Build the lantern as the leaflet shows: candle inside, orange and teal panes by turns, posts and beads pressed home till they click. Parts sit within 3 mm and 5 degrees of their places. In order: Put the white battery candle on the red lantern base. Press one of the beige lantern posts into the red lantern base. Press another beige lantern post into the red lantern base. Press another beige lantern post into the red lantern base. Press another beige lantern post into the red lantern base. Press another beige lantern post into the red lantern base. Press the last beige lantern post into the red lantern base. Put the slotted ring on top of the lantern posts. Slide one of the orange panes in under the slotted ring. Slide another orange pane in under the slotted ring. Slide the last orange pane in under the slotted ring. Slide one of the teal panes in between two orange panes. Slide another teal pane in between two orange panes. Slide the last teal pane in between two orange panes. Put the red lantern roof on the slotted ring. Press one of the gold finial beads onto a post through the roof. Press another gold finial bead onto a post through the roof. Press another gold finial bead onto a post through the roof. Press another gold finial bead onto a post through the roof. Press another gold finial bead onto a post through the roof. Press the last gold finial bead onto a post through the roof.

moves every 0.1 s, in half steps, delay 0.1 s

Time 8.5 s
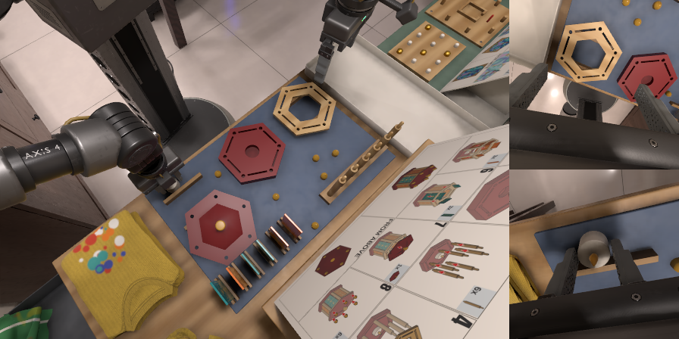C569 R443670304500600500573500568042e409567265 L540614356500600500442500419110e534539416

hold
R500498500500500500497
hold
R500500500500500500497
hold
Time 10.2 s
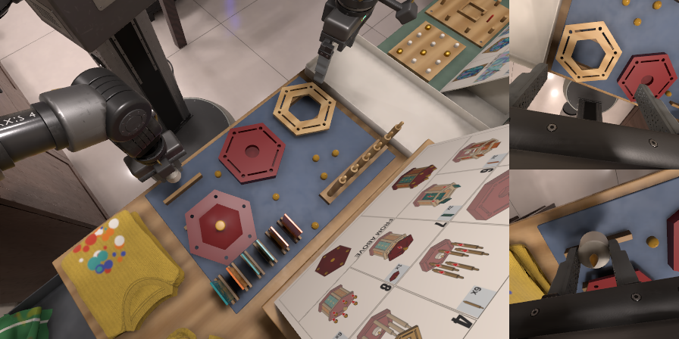C569 R449655307500600500582500557036e414556268 L540614356500600500442500419110e534539416

R548498524500532500500
R548498522500532500500
R549500520500534500500
R549500520500532500500
R548500522500532498500
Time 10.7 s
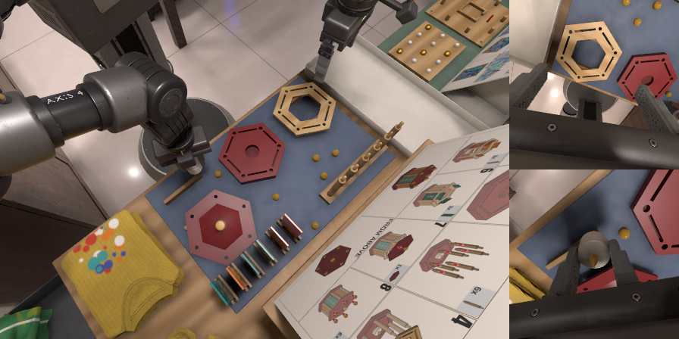C569 R463655313499600500596501529036e427556274 L540614356500600500442500419110e534539416

R548498522500532498500
R549498520500534500500e543496527
R549500520500532500500
R548500522500532500500
R548500524500532500500
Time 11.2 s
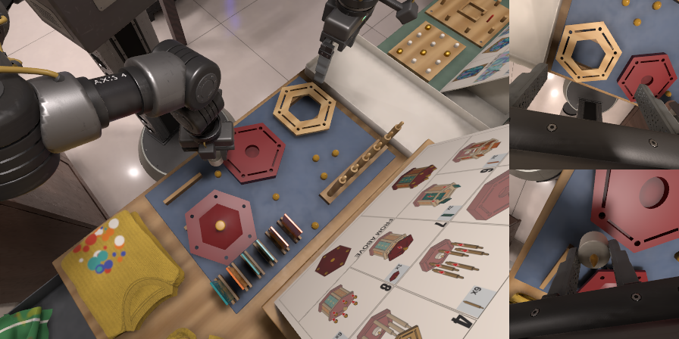C569 R476655319499600500600501499036e438557281 L540614356500600500442500419110e534539416

R550498522499532498500
R548500524499532498500
R549500526500532500500
R550500524500532500500
R549502520500532500500
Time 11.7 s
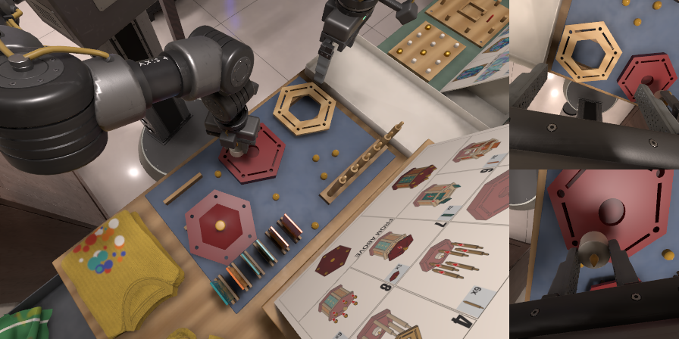C569 R489655325500600500595500469036e448559289 L540614356500600500442500419110e534539416

R541508518500528500500
R531516516500522498500
R519526509
R508532502
R500526498500500500500
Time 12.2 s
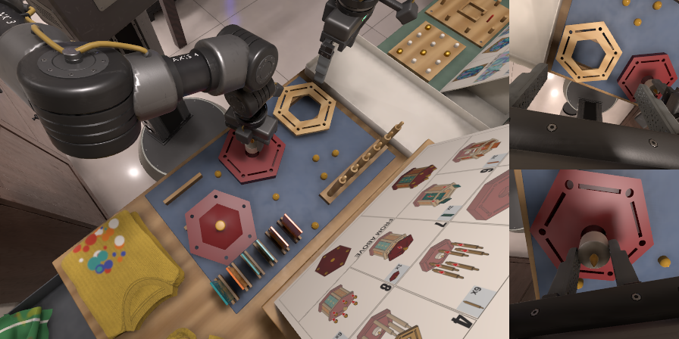C569 R496659328500600500589500455036e453563294 L540614356500600500442500419110e534539416

R499516498
hold
R500502500
R500500500
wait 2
R500506502
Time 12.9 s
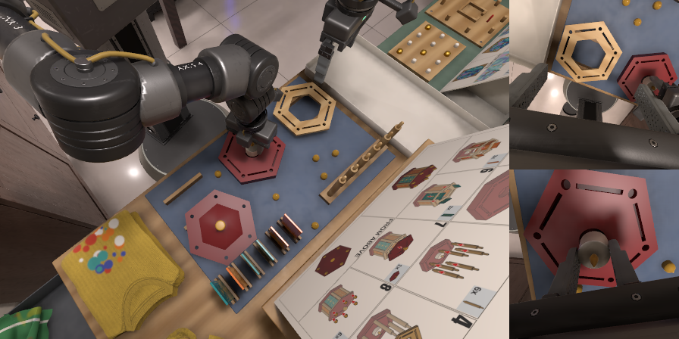C569 R496663328500600500589500454036e453566294 L540614356500600500442500419110e534539416

R497514503e504502507
R498518501
R500518500
R500516500
R500516502
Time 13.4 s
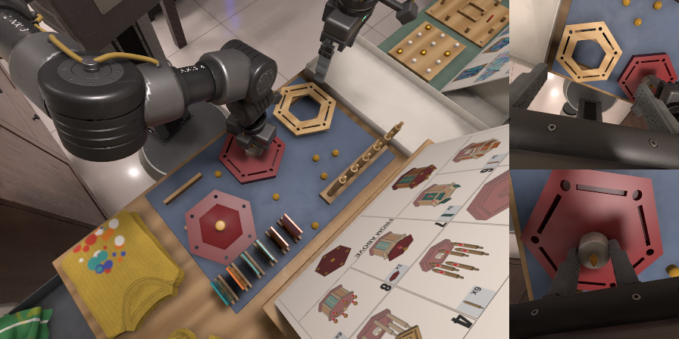C569 R496667328500600500589500455036e454568295 L540614356500600500442500419110e533539416

hold
R500502500
hold
hold
R500502500500500500516
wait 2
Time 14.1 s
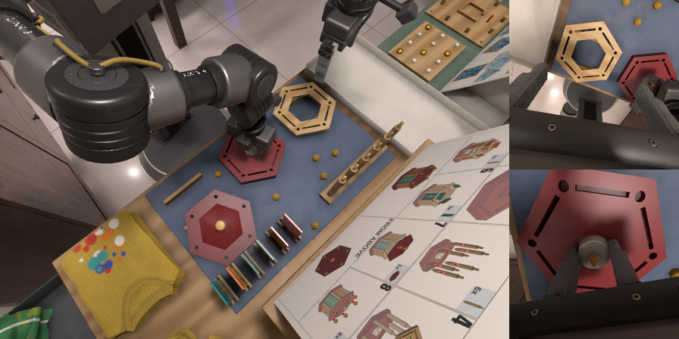C569 R496668328500600500589500455043e454569295 L540614356500600500442500419110e533539416

hold
R500494500
R498484500
R498470500
R500452500
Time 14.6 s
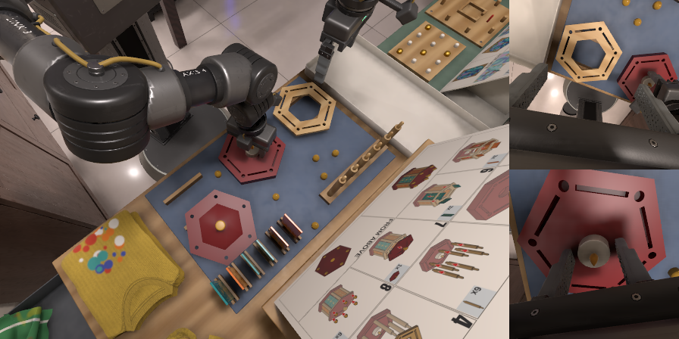C569 R496666328500600500589500455052e453567294 L540614356500600500442500419110e533539416

R500438500
R500428500
R495430495500502502500
R488434489500504502500
R476444480500510500497e470456480
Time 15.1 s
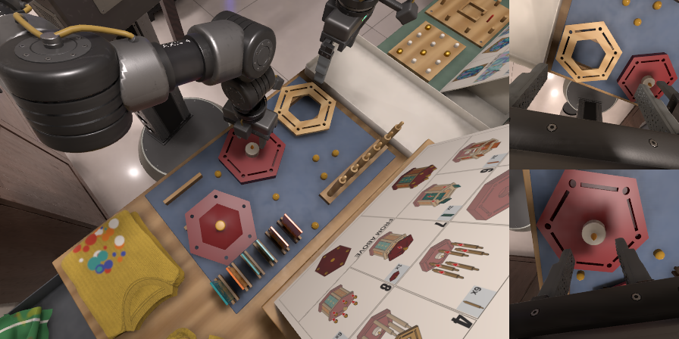C569 R495649327500600500589500454052e450555293 L540614356500600500442500419110e533539416

R465458467500522500507e459452474
R453468458500530500500e450454467
R450472453502530500500
R446474450502530500497
R444476450500530500500
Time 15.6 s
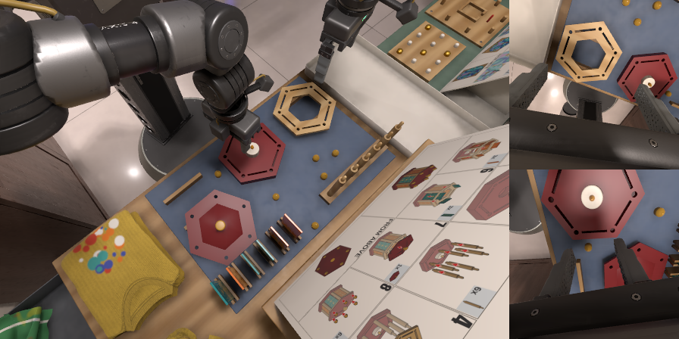C569 R484639317500600500576500435049e436546283 L540614356500600500442500419110e534539416

R444478450500530502497
R444478451500530502497e436486466
R443478453500530502497e432474473
R441476453500532500497e429464479
R441476453500532500497
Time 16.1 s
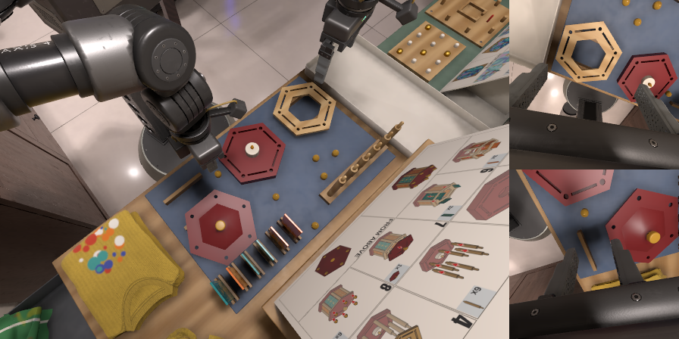C569 R469633304500600500555500416040e418540274 L540615356500600500442500419110e533540416

R444476451500530500500
R444478451500530502496
R444476450500530502500
R444476450500530500500e425490486
R444476451500530500500e425480494
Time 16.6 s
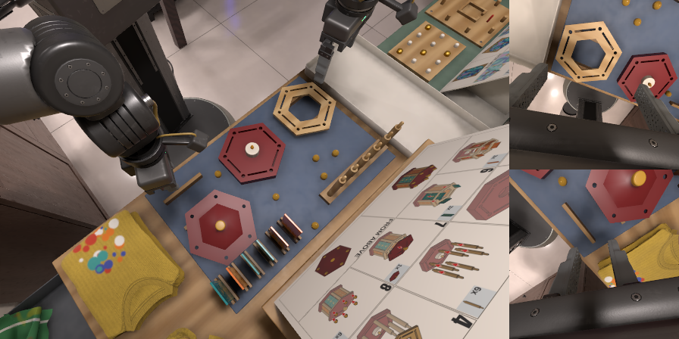C569 R454626290500600500529500404035e398538268 L540614356500600500442500419110e534539416

R445476456500530500496e432478500
R452478460500528502500
R461482464500522502500
R471486468500518500500
R477488474500514500500
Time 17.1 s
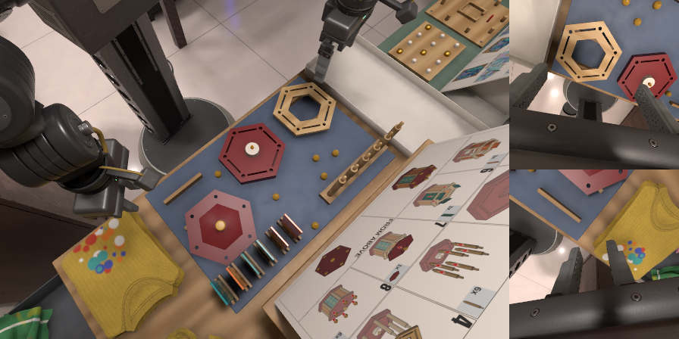C569 R441621279500600500505500400031e382536268 L540614356500600500442500419110e534539416

R485492484500510502500
R491496494
R496498499
R500498500500500500500
hold
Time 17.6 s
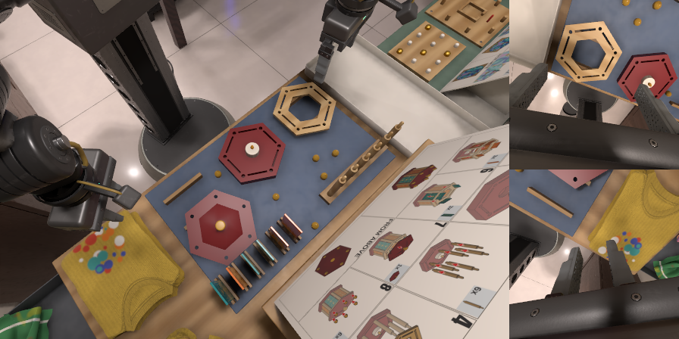C569 R438619276500600500499500400031e380536268 L540614356500600500442500419110e534539416

hold
B504500495
B515500481
R500502498 B529499463
R502506492 L502504490 B539498450
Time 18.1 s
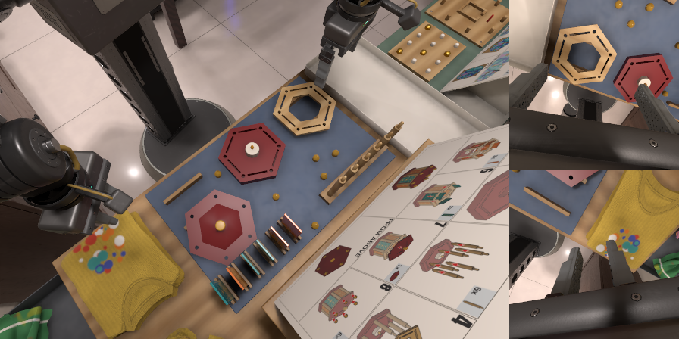C569 R436618274500600500495500400031e379536267 L540614350500600499438499421110e536539411

B542498447
L499502494 B538498453
B526499469
B511500488
R499492512 L498492516
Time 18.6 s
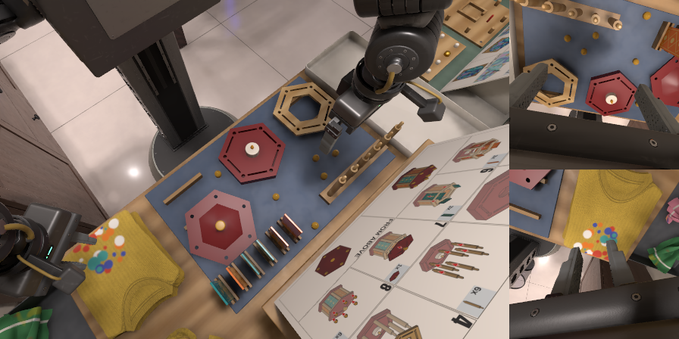C569 R427620256500600501479501402031e367536260 L542615314500600501427500432110e547539375

hold
hold
hold
hold
hold
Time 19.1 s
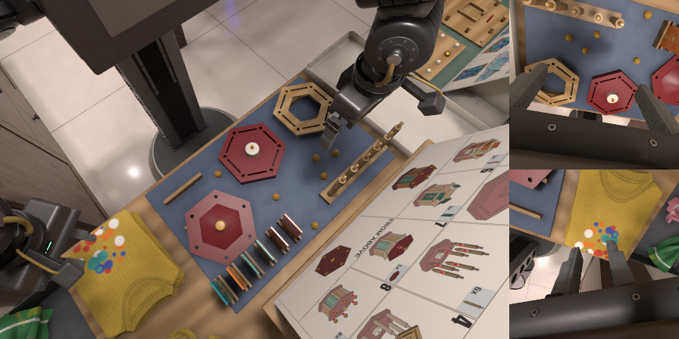C569 R427620257500600500479500402031e368536260 L542615315500600500427500432110e547539376

R499496506
hold
hold
L501502496500500500492
L502506492
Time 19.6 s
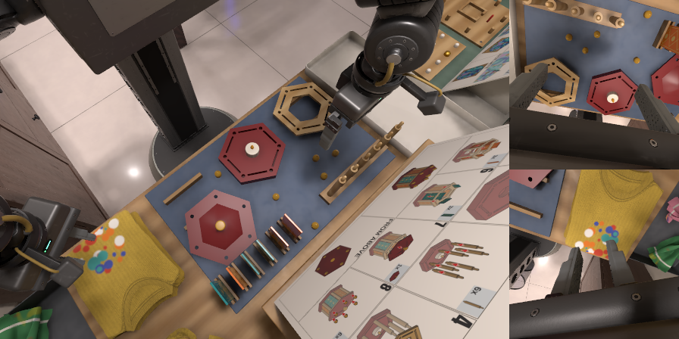C569 R427619258500600500479500402031e368536260 L542614316500600500427500432110e547539376

L503512486500500500472e487498487
L507522473e475496475
L510532459500500500462e465500465
L514540450e457510455
L517542445500500500465
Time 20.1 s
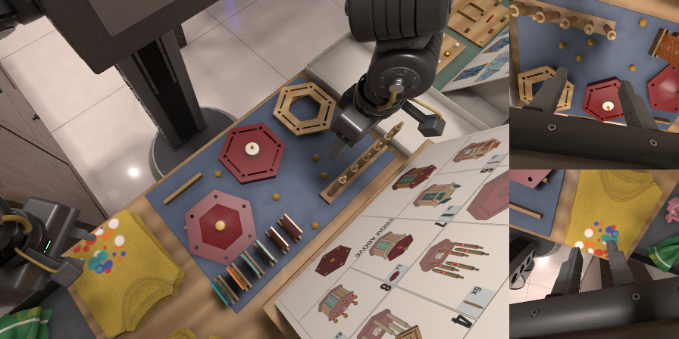C569 R427619258500600500479500402031e368536260 L544621308499600500427500432051e540540368

L516542450
L513542462498500500492
L507538479
L502532492
L500524498
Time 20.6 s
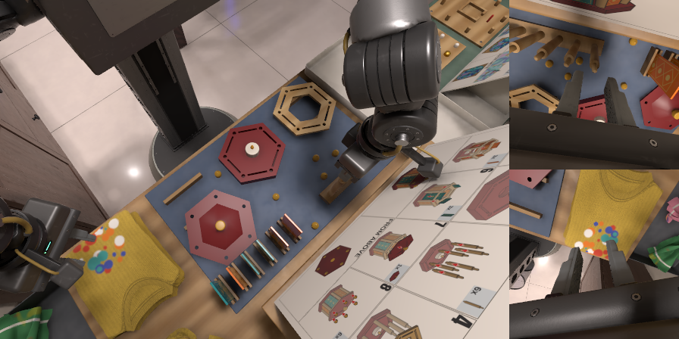C569 R427619257500600500479500402031e368536260 L547632299499600500427499432028e534550359

L502516500
hold
hold
hold
L500508500
L500520500e500504498
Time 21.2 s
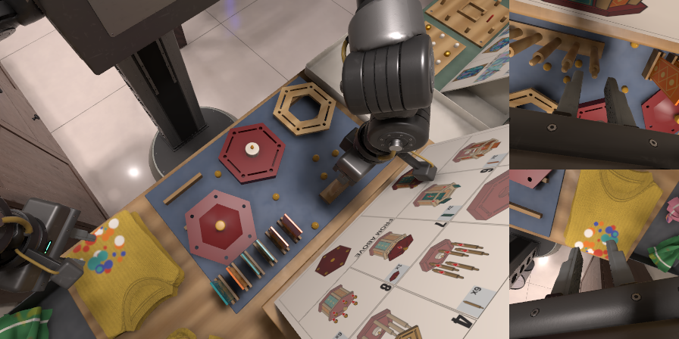C569 R427619258500600500479500402031e368536260 L547634299500600500427499432028e534552359

L500534500
L498544501
L498552501
L498550500e504546493
L500544498
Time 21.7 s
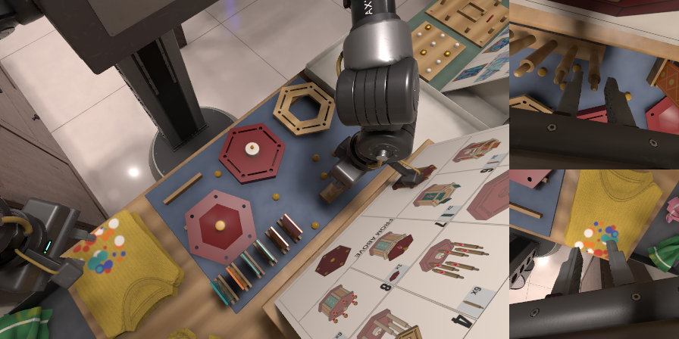C569 R427619258500600500479500402031e368536260 L547645299499600500427500432028e535559358

L500538500
L500526500
L500516500
L500508500
hold
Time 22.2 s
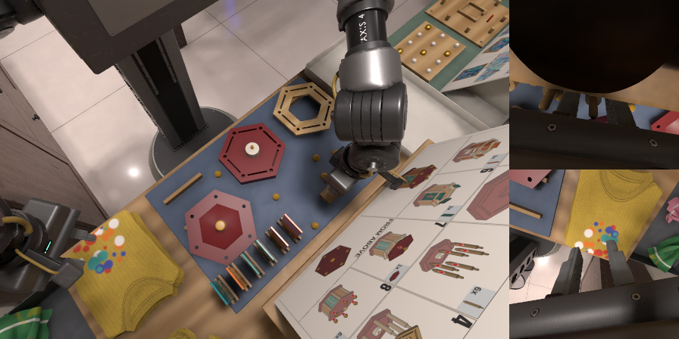C569 R427619258500600500479500402031e368536260 L547652299499600500427499432028e536564357

hold
hold
L500498500500500500472
hold
hold
hold
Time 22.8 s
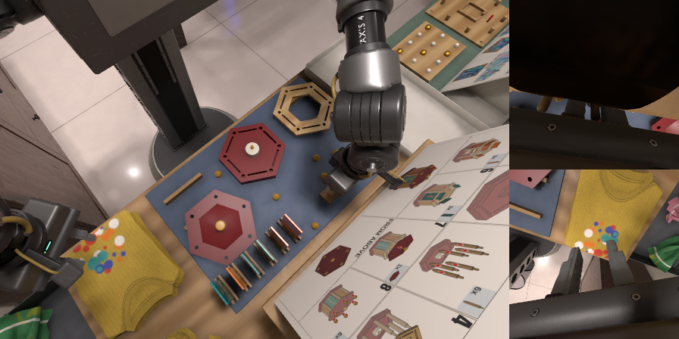C569 R427619258500600500479500402031e368536260 L547652299500600500427500432015e535564357

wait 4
L500492502
L500484502
L500468500
L500454500
L495444503
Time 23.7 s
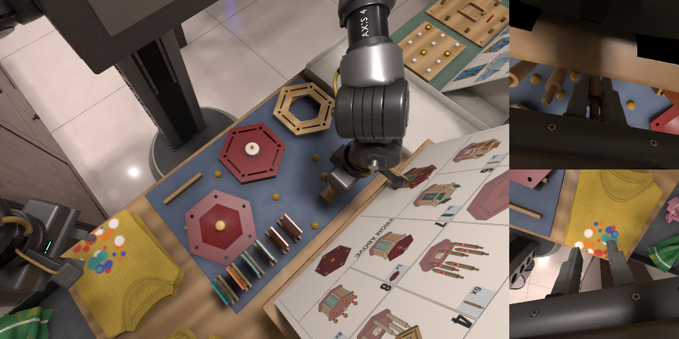C569 R427619258500600500479500402031e368536260 L546648299500600499427499432015e536560358

L490440508
L473452520
L455468532e524462530
L446482536502508500500
L446490536502516500500
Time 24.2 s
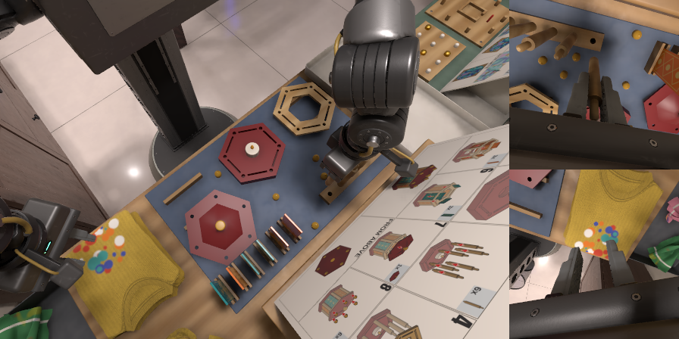C569 R427620258500600500479500402031e368537261 L539636304500600500426500432015e540550364

L450494535500524500500
L453500534500530502500
L455502532501532502500
L453502532502532500500
L456500530500532500500e504484507
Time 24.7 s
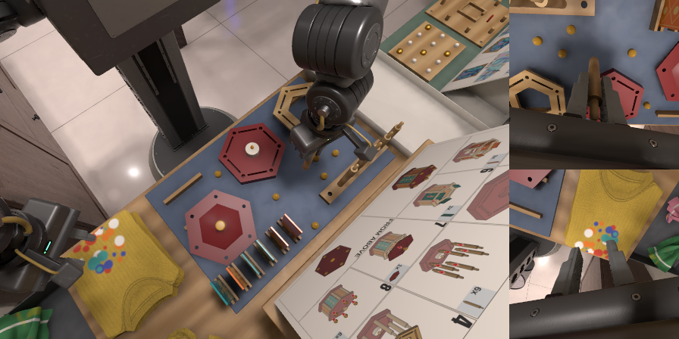C569 R427619258500600500479500402031e368537261 L526635312500600500412500453015e544547369

L458498529500534500500
L458498531502534500500
L456500530501532502500
L456500529500532502500
L458500531500534500500
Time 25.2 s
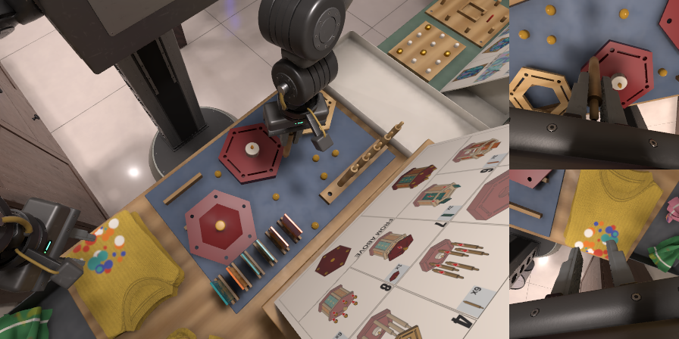C569 R427619258500600500479500402031e368536260 L516635320500600500402500479015e544545370

L458498531500534500500
L456496530500532500500
L456498530502532500500e486486497
L456500530502534500500
L456500530500534500500
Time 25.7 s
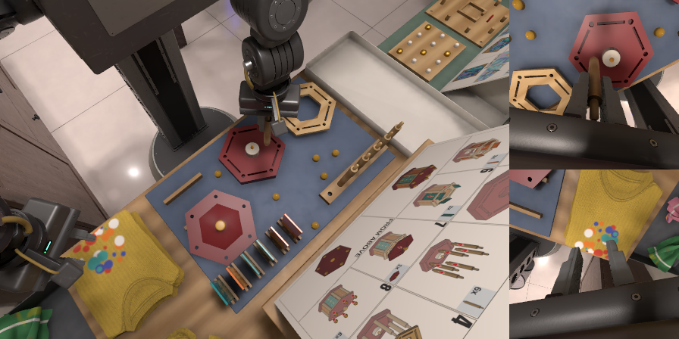C569 R427619258500600500479500402031e368536260 L504635328500600500400500510015e542542369

L458498531500532500500
L458498531500532500500
L456500530502532500500
L456502529502534500500
L459502527500532502500
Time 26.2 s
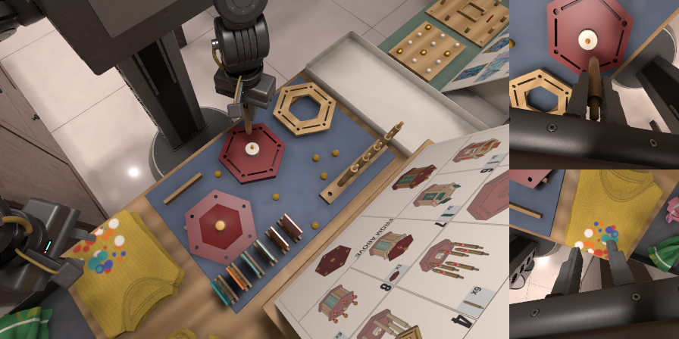C569 R427619258500600500479500402031e368537261 L491635337500600500409500542015e537540366

L463508524500530502500
L468518521500524500500e480504481
L480528514500514500500
L492534506
L497536503
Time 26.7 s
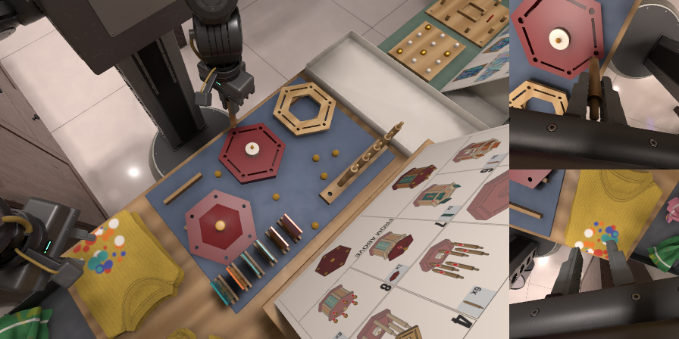C569 R427619258500600500479500402031e368536260 L483639342500600500420500560015e534543362

L498530501
L500520500500500500500
L500512500
L500506500
hold
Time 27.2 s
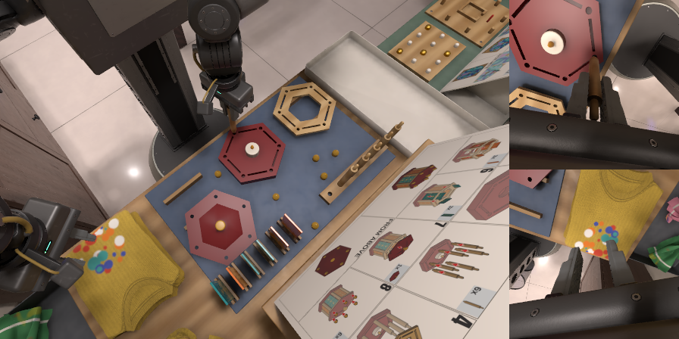C569 R427619258500600500479500402031e368536260 L483645342500600500420500560015e534548360

hold
hold
L500504502
L501508502
L501512502
L502514500
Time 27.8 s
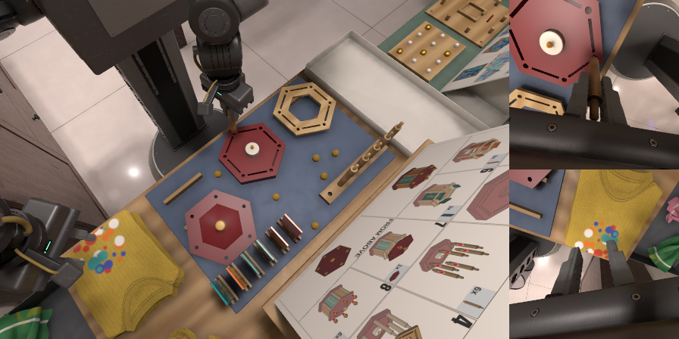C569 R427619258500600500479500402031e368536260 L483646342500600500420500560015e534549360

L500514500
L500514500
L500514500
L500510500
hold
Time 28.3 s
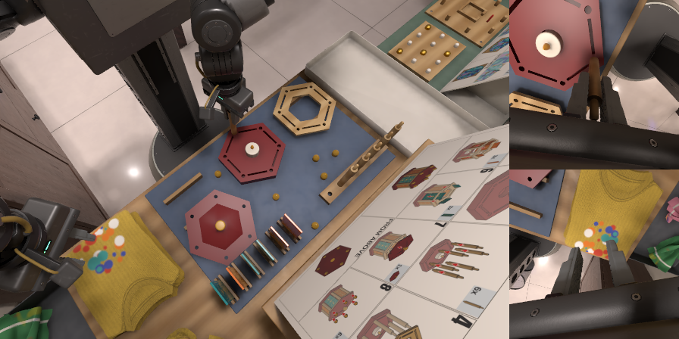C569 R427619258500600500479500402031e368536260 L483650342500600500420499560015e534552359

L502502500
hold
hold
L500504500
L500506500
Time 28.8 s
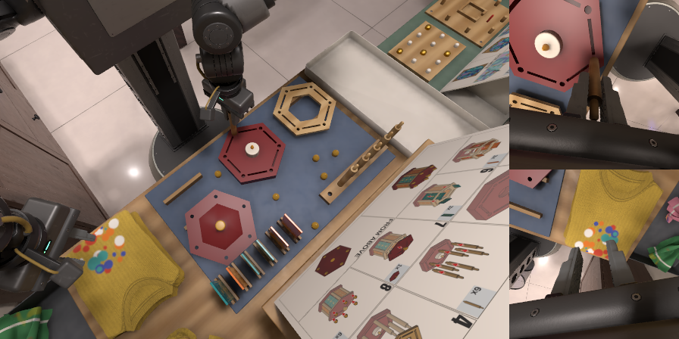C569 R427619258500600500479500402031e368536260 L483651342499600500420499560015e534552359

L500510500
L502510500
L502514500
L500516500
hold
hold
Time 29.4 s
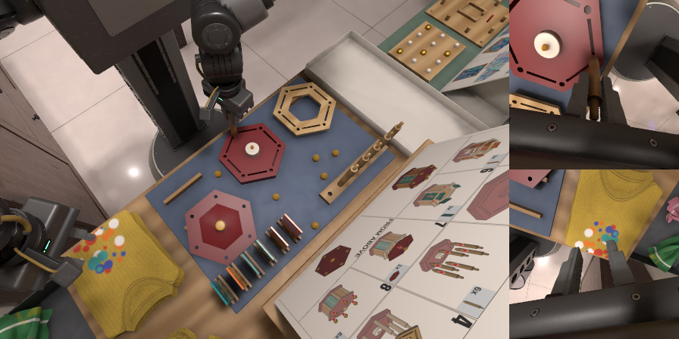C569 R427619258500600500479500402031e368536260 L483651342500600500420500560015e534553358

L500512502
L500508502
L501504502
L501502502
L501500502
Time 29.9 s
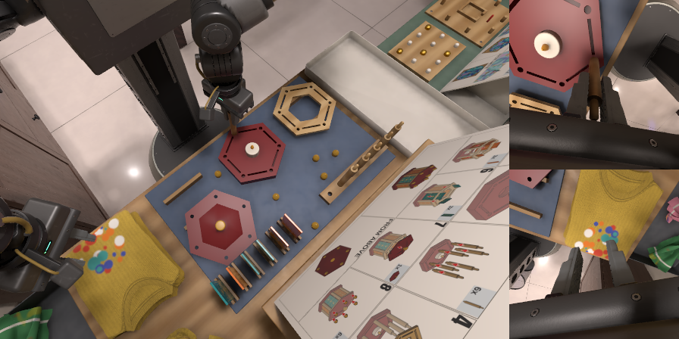C569 R427619257500600500479500402031e368537260 L483651342500600500420500560015e534553358

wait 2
L500500500500500500509
L500498500
L502496500
L502494500
L500496500
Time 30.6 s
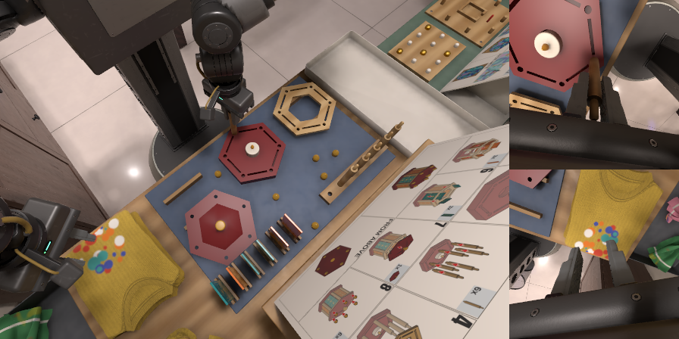C569 R427619257500600500479500402031e368536260 L483651342499600500420499560016e534552359

L500498500500500500509
hold
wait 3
L500502500
L500504500500500500514
L500504500500500500512
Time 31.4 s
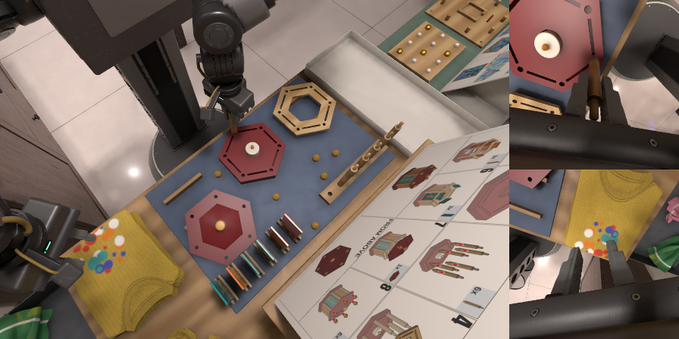C569 R427619258500600500479500402031e368536260 L483651342499600500420499560021e534553359

L500502500
hold
hold
hold
L500492500
L500482500e495478503
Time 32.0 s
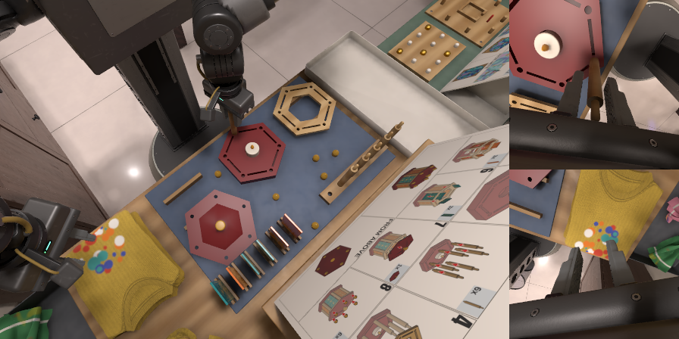C569 R427619258500600500479500402031e368536260 L483651342499600501420499560028e534553359

L500468500
L498454501
L498438501
L500428498
L505430497500498498500
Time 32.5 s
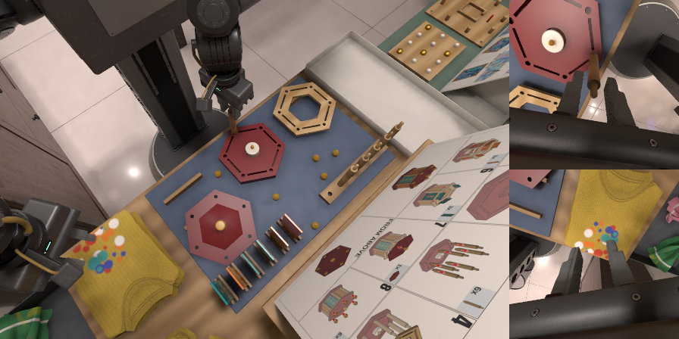C569 R427619257500600500479500402031e368536260 L483641342499600500420499560028e534544361

L514440495500494498500
L529460489500484500500
L544480482500472502500
L550494479500468500500e525496525
L553498476500466500500
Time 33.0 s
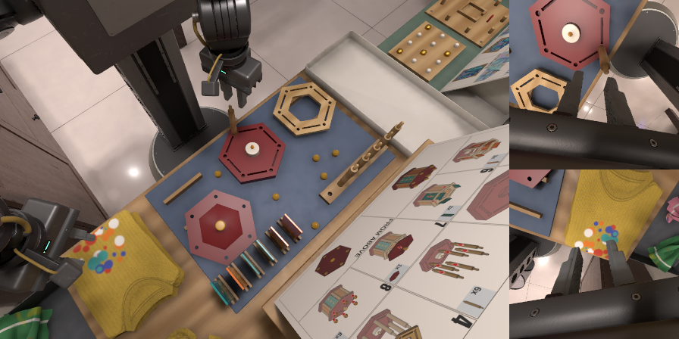C569 R427619258500600500479500402031e368536260 L490627339499600500412499548028e538534370

L551498475500466500500
L551500477500466500500
L553502478500468498500
L555502478500468500500
L553500476500466500500
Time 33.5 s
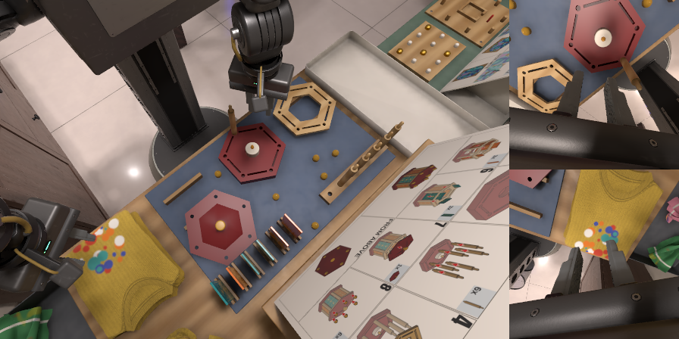C569 R427619258500600500479500402031e368536260 L504627333500600501402500519028e545537374

L553502476500466500500
L551502477499466498500
L549502477499466498500e507504506
L551500475500468500500
L553498476500468500500
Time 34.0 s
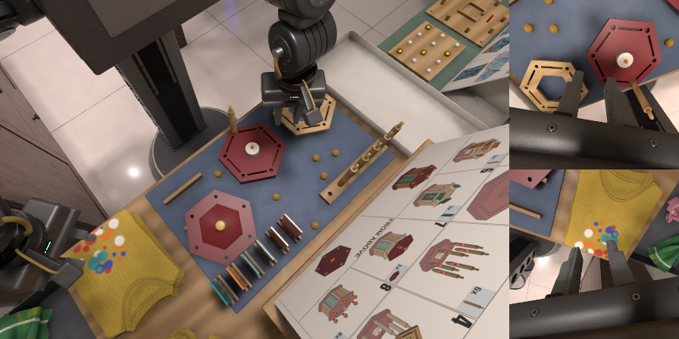C569 R427619258500600500479500402031e368537260 L518628326500600500401500487028e547539376

L553500478500466500500
L552502480498466500500
L553502478498468500500
L555500476500468498500
L553498476500468498500
